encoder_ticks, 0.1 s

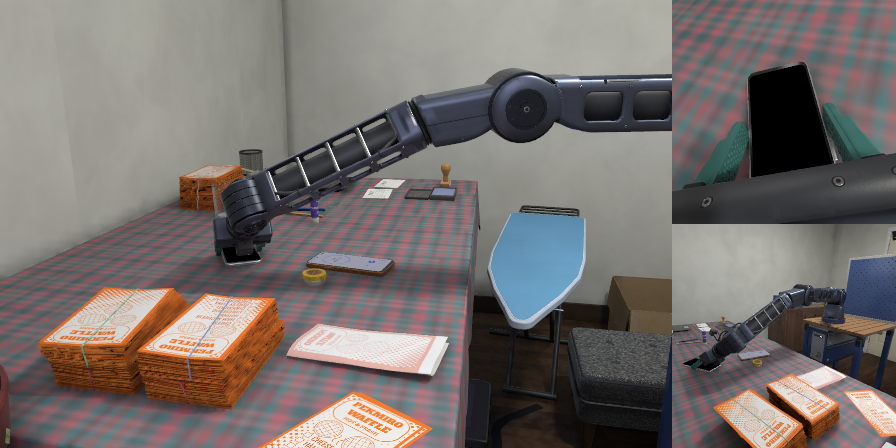R joints -14 83 -3 32 -57 61 -79, 1218 4 16, 41 -69 -60, -86 -51 0, 76. Camera 693 1148 404, 25 -93 -26, -97 -26 -2
1886,2995,2016,2409,1395,2745,1152,76

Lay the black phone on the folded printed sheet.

1884,2968,2016,2440,1392,2740,1155,70
